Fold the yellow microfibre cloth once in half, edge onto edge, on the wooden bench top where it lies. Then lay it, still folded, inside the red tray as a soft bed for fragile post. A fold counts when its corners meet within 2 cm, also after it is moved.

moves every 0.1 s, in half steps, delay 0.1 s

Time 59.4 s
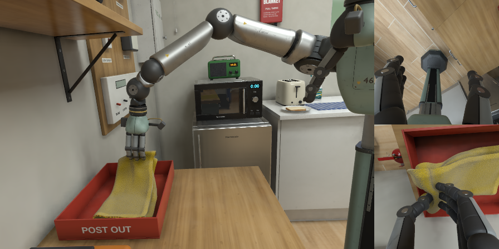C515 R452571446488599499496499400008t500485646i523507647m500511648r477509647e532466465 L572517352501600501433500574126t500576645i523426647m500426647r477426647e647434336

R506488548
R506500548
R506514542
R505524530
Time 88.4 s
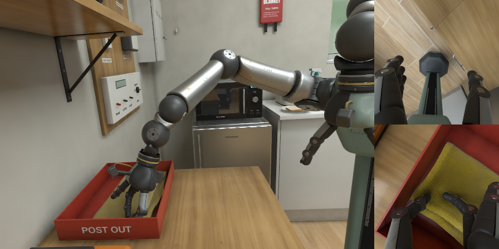C515 R456593387464591477447500585023t500479645i523601631m500520646r477602629e532500454 L572550352501600501433500574126t500576645i523426647m500426647r477426647e647467336

Rt500501500i500502498m500499500
Rt500505500m500495500
hold
Rt500505500
Rt500505500m500495500
Rt500505500m500495500
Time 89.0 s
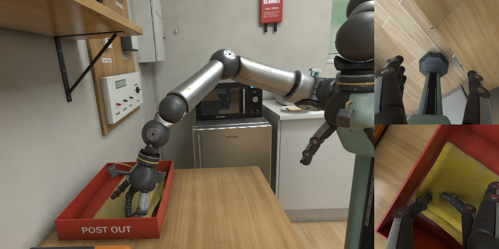C515 R456593387464591477447501585016t500482645i523601631m500516647r477602629e532500454 L572550352501600501433500574126t500576645i523426647m500426647r477426647e647467336

Rt500505500m500495500
Rt500505500m500495500
Rt500505500m500495500
Rt500505500m500495500
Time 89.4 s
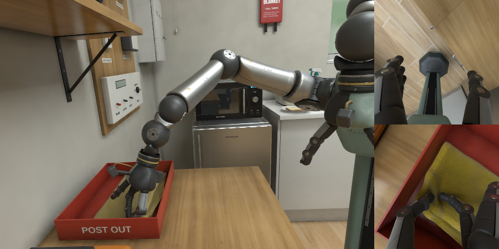C515 R456593387464591477447500585007t500487645i523601631m500512647r477602629e532500454 L572550352501600501433500574126t500576645i523426647m500426647r477426647e647467336

Rt500505500m500494500
Rt500506500m500493500
Rt500501500m500497499
R504504500t500514494i500501499m500479490r500497502
Rt500526486i500498502m500463476r500494505
Rt500533478i500495504m500453463r500494505
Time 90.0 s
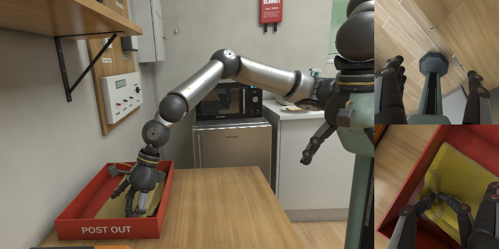C515 R456592387464591477447500585002t500490646i523600631m500510648r477602630e532499454 L572550352501600501433500574126t500576645i523426647m500426647r477426647e647467336

R502502502t500532479i500493506m500454464r500494505
Ri500493506r500494505
Ri500493505r500493505
Rr500493505
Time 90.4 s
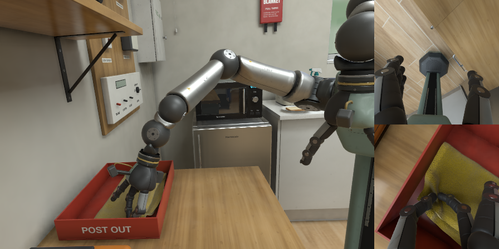C515 R456592387464591477447500585000t500492645i523594636m500509647r477595635e532499454 L572550352501600501433500574126t500576645i523426647m500426647r477426647e647467336

Rr500493504
Rr500493504
Rr500493504
Rr500493504
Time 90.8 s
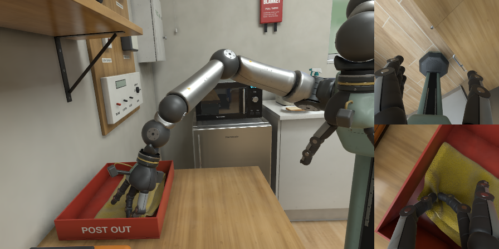C515 R456592387464591477447500585000t500492645i523586642m500509647r477590639e533499454 L572550352501600501433500574126t500576645i523426647m500426647r477426647e647467336

R502496500r500493504
R502490502r500493504
R502484502r500493504
R502478502r500494503
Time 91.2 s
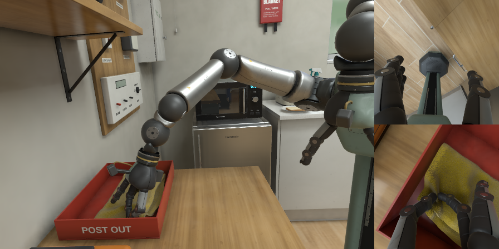C515 R456591387464591478447500585000t500492645i523586642m500509647r477585642e533499454 L572550352501600501433500574126t500576645i523426647m500426647r477426647e647467336

R502474502r500495502
R502474502500498502500
R502478502r500497501
hold
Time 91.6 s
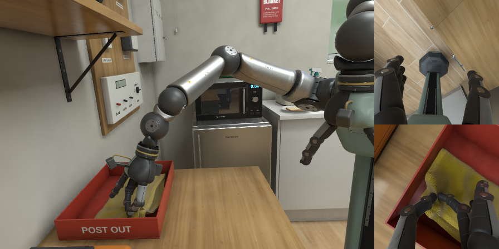C515 R456586388464591477446500584000t500492645i523586642m500509647r477579644e534497455 L572550352501600501433500574126t500576645i523426647m500426647r477426647e647467336

R504496500
hold
hold
Rt500504496
Rt500494499
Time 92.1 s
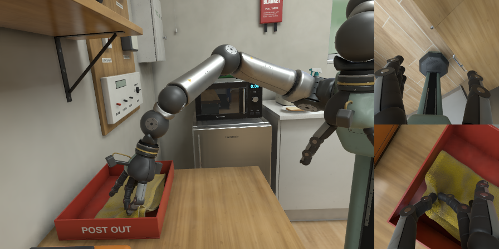C515 R456586388464591477446500584000t500492645i523586642m500509647r477578645e534496455 L572550352501600501433500574126t500576645i523426647m500426647r477426647e647467336

hold
Rt500500499
hold
hold
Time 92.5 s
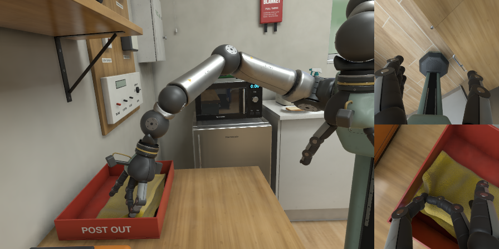C515 R456586388464591477446500584000t500474648i523586642m500484634r477578645e534496455 L572550352501600501433500574126t500576645i523426647m500426647r477426647e647467336

hold
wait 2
Ri500518486m500518509r500520488
Rt500511497m500533514r500525484
Ri500515488r500519488
